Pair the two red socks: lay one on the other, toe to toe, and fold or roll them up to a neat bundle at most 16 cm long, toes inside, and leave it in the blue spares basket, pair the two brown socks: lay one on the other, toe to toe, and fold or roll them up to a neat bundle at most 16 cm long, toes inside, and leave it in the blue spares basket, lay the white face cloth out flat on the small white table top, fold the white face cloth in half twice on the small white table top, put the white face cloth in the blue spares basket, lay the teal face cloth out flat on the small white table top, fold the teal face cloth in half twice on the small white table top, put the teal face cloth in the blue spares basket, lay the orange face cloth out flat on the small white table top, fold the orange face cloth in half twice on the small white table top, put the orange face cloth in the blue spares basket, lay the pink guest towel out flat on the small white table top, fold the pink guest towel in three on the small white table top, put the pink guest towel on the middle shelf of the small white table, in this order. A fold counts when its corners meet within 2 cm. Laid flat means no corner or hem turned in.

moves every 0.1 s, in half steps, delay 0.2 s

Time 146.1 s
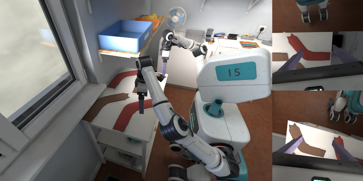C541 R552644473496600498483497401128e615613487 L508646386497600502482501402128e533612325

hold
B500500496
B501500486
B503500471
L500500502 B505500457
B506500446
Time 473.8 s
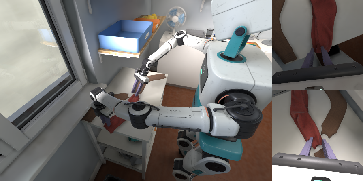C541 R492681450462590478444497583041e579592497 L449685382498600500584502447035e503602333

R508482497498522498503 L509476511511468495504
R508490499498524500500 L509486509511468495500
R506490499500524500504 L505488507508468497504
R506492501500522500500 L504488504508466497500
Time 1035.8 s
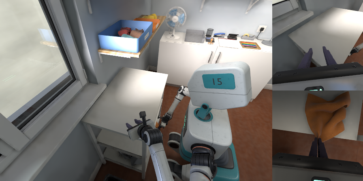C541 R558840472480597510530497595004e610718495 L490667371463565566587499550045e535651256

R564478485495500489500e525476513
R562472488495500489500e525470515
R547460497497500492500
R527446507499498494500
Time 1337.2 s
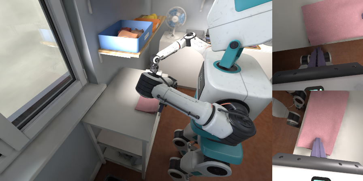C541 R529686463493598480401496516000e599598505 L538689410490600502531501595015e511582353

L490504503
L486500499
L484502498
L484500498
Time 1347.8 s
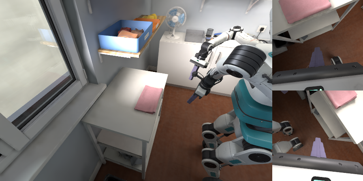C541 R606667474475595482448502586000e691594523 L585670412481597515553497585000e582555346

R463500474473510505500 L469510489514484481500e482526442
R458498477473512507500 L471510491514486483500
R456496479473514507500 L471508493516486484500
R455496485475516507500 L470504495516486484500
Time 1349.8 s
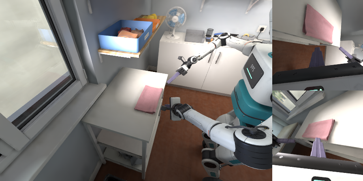C541 R559668468427552456502566575000e674606522 L546673408490566574495425566000e578591296

R474512503484526498500 L475504509519482506500e481470548
R473510505486526499500e459486486 L465498506517480508500e489490527
R476508501486526499500e467500488 L467498507515478508500e489506523
R476506501484526498500e471506487 L467492509513478509500e492510517
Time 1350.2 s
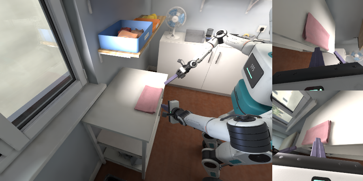C541 R554671468420547464515575565000e664600520 L540673410477554581491416553000e575587302

R478502502484526498500e473504489 L465490508511478507500e492512515
R478498502484526498500e475506489 L465488506511476507500e492514515
R480500500484524498500e481514490 L466488502510474505500e495516510
R482502498484524498500e481514490 L468490503508474503500e495518512
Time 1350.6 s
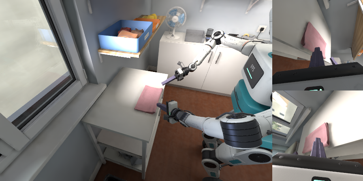C541 R549672469414545475528581551000e657600517 L532671411460544581487410543000e573589307

R484500496484524496500e475506487 L470492501506474503500
R484500496484524496500 L474494501506474501500
R487500495482524496500 L480498500504474498500
R491500491482524496500 L484502498502472496500
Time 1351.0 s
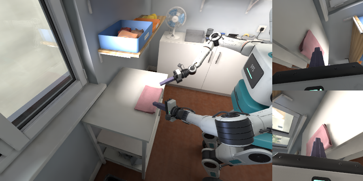C541 R545672468411544486537586535000e653603515 L525669412444539573482408535000e572592310

R495500487483522494500 L492506501501474492500e493508527
R500504486481522492500 L502510504499476488500e494510521
R501504486481522492500 L512516505498478484500e495516524
R503504486483520494500 L519516508498482484500e496514516
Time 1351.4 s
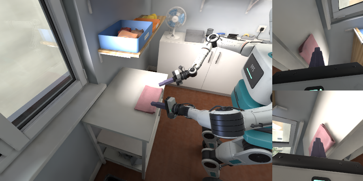C541 R544673466412547496546588512000e646604511 L523671412432542560469409528000e570593318

R503504490490512495500 L515514506497490488500e499512512
L506500503
hold
hold
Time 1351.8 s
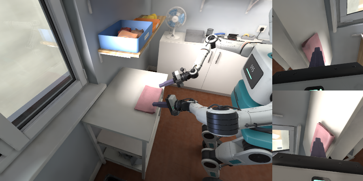C541 R545674464413550501550587501000e644605509 L525673413431548553459413527000e569595320

R485502504 L483504506e500514500
R471504507498500498500 L468510513498500498500e498524496
R459510508498500496500 L458518516e500532498
R453518509500500496500 L454524517498500498500e499532510
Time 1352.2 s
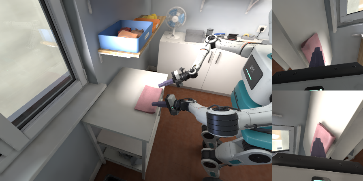C541 R543674464413550501550587500000e643605509 L523674414431549553459413527000e569596320

R455532507 L457534522
R461538504 L461534522500500498500
R476536501 L474534517
R484526500 L485528510
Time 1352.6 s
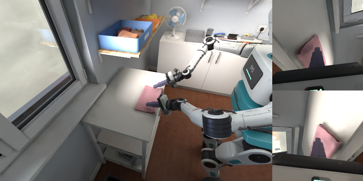C541 R533679466415552501552585500000e638606505 L514680418432551552457414528000e569603323

R492514499 L493516505
hold
hold
hold
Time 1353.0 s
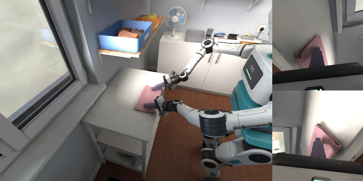C541 R530684466415552501552585500000e635611502 L510685420432551552457414528000e569608327

hold
L500502500
R500502500
L500502500
R500502500 L500502500
R500502500 L500504500
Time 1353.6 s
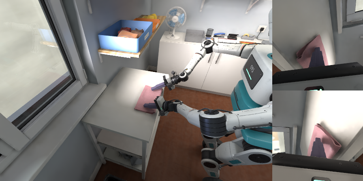C541 R530684466415552501552585500000e635611502 L510685420432551552457414528000e569608327

hold
R500502500 L500502500
R500504500 L502502500
R508504497 L510502497
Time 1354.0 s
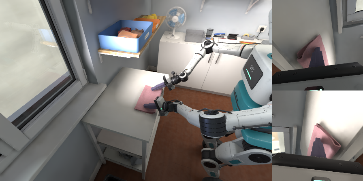C541 R530684466415552501552585500000e635611502 L510685420432551552457414528000e569608327

R519502494 L521502494
R523502492 L525502491
R521504492 L527502491
R521504492 L527504491
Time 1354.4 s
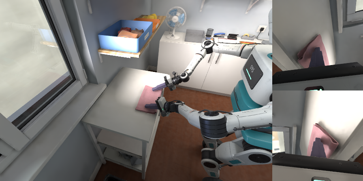C541 R533685465415552501552585500000e637612503 L514686419432551552457414528000e569609325

R521502494 L525502493
R521502494 L525502493
R521502494 L523502492
R513504495 L515502496
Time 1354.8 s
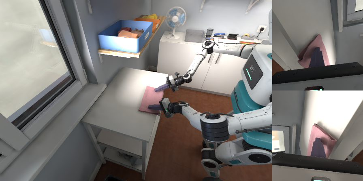C541 R537685464414552501552586500000e638613504 L519686417432551552457414528000e569609323

hold
hold
L500502500
hold
hold
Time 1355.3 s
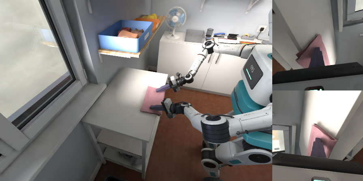C541 R539686463414552501552586500000e639614505 L521686416432551552457414528000e570610322

R510484499500500498500 L507484495
R523470496 L517468490
R543472493500502504500 L536468480502498504500
R559482490501502510500 L556480470505498511500e507508469
R565490491500502518500 L564490465510498515500e512528465
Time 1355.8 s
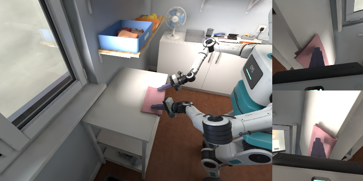C541 R543682462415552501552585500000e640611506 L524682415431551552457414527000e570608320

R565494491500502522514 L564492467512498519514e515544471
R565502495501502524510 L562500466514498522510e521560474
R564510499501504526540 L556508466516496522540e527572471
R554526504501504528539 L542528466516496524540e530578481
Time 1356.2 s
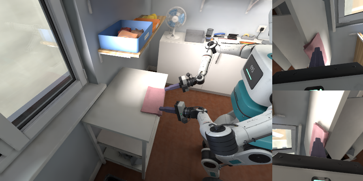C541 R559680460408538503538592500003e651619511 L540680406425536555469407519000e573616311

R539540510503502528540 L525542471516498524540e533578491
R517542510502500522540 L510544483512500517540
R503536506501500512540 L499536494507500511540
R498520504501500506540 L496520500503500506523
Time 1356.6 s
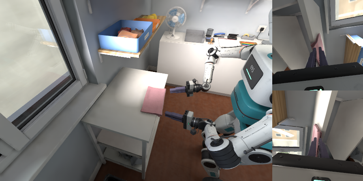C541 R568687461402521505521598501010e655629510 L546686400420520556482402509022e578629308

R498506500500500502540e492500495 L498508500
R500500500500500500532
hold
hold
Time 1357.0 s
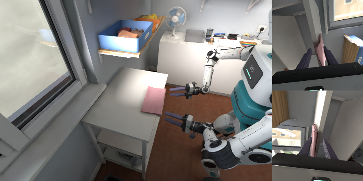C541 R568690462402517505517599501050e655633507 L546690400419515557487401507051e580634310

hold
hold
hold
R490500503 L489500505
R477498506 L481502512
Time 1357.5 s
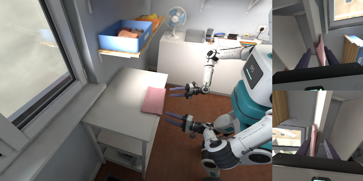C541 R568690462402517505517599501056e655633507 L546690400419515557486401507056e580634310

R469500507 L472502517
R467502507 L468500519
R465500506 L466500520
R467500507 L468500521
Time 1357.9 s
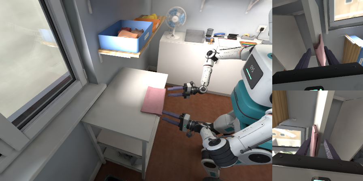C541 R563690463402517505517599501056e654633507 L541690402419515557486401507056e580634311

R473500507 L474500517
R481500506 L483498512e493492513
R491500505 L491498507
R498500502
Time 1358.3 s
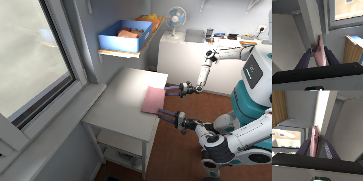C541 R556690465402517505517599501056e651632506 L535690407419515557486401507056e579633314

hold
L500500498
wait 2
R500500500500500500490 L500500500500500500490
hold
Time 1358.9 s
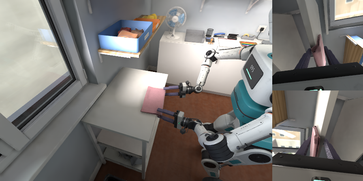C541 R555690465402517505517599501056e651632505 L534690407419515557486401507056e578632315

hold
hold
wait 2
R500498500500500500490 L502500500500500500490
hold
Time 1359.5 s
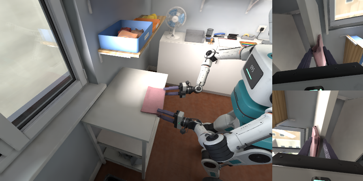C541 R555690465402517505517599501046e651632505 L534690407419515557486401507046e578632315

R500498498500500500490 L502500498500500500490
R500498498 L502500498
R500496498500500500490 L504500498500500500490
L504500500
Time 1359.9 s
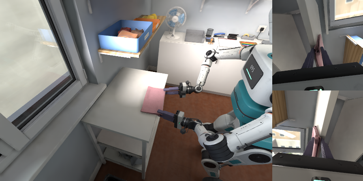C541 R555690465402517505517599501026e651632505 L534690407419515557486401507026e578632315

hold
R500500500500500500492 L502500500500500500493
hold
hold
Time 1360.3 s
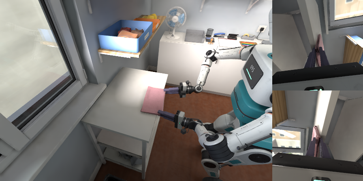C541 R555689465402517505517599501017e651632506 L535690407419515557486401507017e578633315

R500500500500500500494 L500500500500500500494
R500500500500500500494 L500500500500500500494
R500500500500500500494 L500500500500500500494
R500500500500500500494 L500500500500500500494
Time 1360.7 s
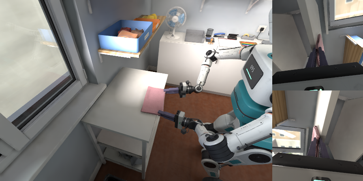C541 R555689465402517505517599501011e651632506 L535689407419515557486401507011e578633315

R500500500500500500494 L500500500500500500494
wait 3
R504488498e498490504 L502488500
R506474499e499482510 L506476499
R508464499 L508466497
R510458497 L508460497
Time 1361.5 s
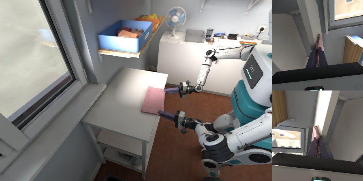C541 R556688464402517505517598502011e651631506 L535689407419515557486401507010e578632315

R510454497 L508456497
R508452497 L508454497500500500500
R508452497500500500500 L508454497e493472487
R511454495498500498500 L508454497498500498500
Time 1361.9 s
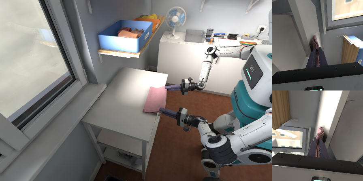C541 R558680464402518505518598501011e653626509 L537680406419515557486401507010e577628311

R513456495498500498500e506470515 L511456495
R513458495500500498500 L515458496498500498500
R515460496500500496500 L517460494498500496500
R519462496499500494500 L521460494496500496500
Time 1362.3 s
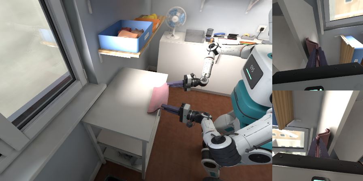C541 R560669463402519505519598501011e655620513 L539670405420517557484402508010e576622308

R523462494499500494500 L523462494496500496500
R523464494501500494500 L523466494497500494500e497474494
R519472494501500494500 L517472494496500496500
R515482494 L513480495496500496500
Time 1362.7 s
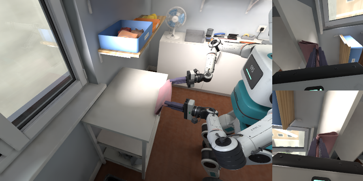C541 R564661462403524505524597500011e658615516 L544662404420522556481402511010e576618304

R507492495498500498500
R502498498
hold
hold
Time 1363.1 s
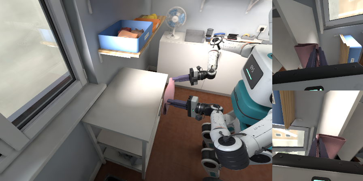C541 R568656460404527504527596500008e659612517 L547657403421526556477403513010e576614303

hold
hold
hold
hold
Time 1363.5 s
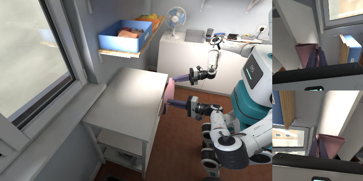C541 R568656460404527504527596500008e659612517 L547657403421526556478403513010e576614303

hold
hold
hold
hold
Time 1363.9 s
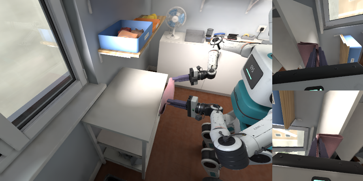C541 R568656460404527504527596500008e659612517 L547657403421526556477403513010e576614303

hold
hold
hold
hold
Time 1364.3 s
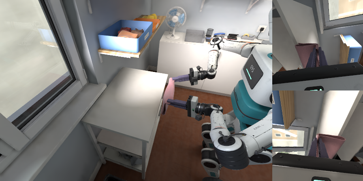C541 R568656460404527504527596500008e659612517 L547657403421526556477403513010e576614303

hold
hold
hold
hold
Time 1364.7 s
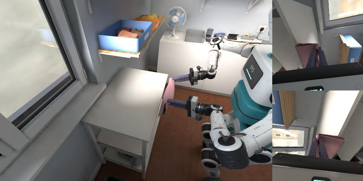C541 R568656460404527504527596500008e659612517 L547657403421526556477403513010e576614303

hold
hold
hold
hold
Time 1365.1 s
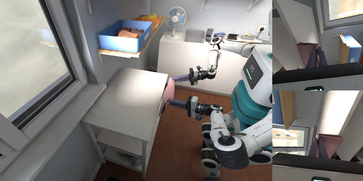C541 R568656460404527504527596500008e659612517 L547657403421526556477403513010e576614303

hold
hold
hold
hold
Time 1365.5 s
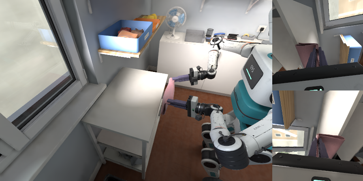C541 R568656460404527504527596500008e659612517 L547657403421526556477403513010e576614303

hold
hold
hold
hold
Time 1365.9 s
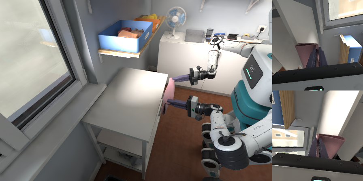C541 R568656460404527504527596500008e659612517 L547657403421526556477403513010e576614303

hold
hold
R500502500
R500508500e494504499 L500508500e500508502
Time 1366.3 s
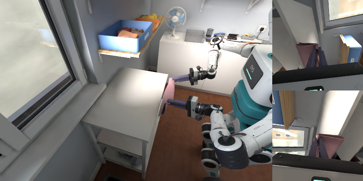C541 R568656460404527504527596500008e659612517 L547657403421526556477403513010e576614303

R500518500e494514499 L500518500e500520502
R500526500e498528500 L500526500e500528500
R500534500e500536500 L500534500e500536500
R500542500e500544500 L500542500e500544500
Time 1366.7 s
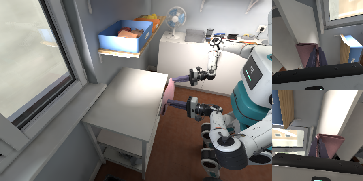C541 R568659460404527504527596500008e659613517 L547659403421526556477403513010e575616303

R500550500e500550498 L500550500e502550502
R500556500e498552498 L500556500e502552502
R500552500e498550498 L500554500e500550502
R500544500e500546500 L500546500e500546500
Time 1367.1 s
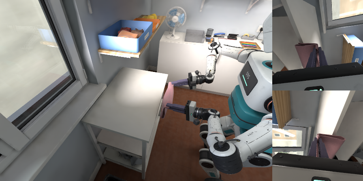C541 R568668460404527504527596500008e659623517 L547669403421526556477403513010e576625303

R500544500e500544500 L502544500e500544500
R500544500e500544500 L502544500e500544500
R500544500e500544500 L500544500e500544500
R500544500e500544500 L500544500e500544500
